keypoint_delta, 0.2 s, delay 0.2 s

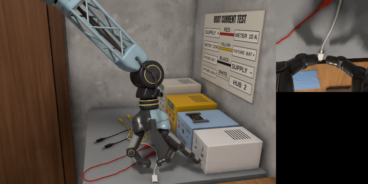R 49 424 644, 8 97 -23, 99 -6 11, 16, tips 0 -21 158, 30 125 157, 0 18 160, -30 125 157. Camera 1261, 0 28 96, 100 0 0

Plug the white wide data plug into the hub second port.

R504528499491500500500500494t500500500i500500500m500499500r500501500
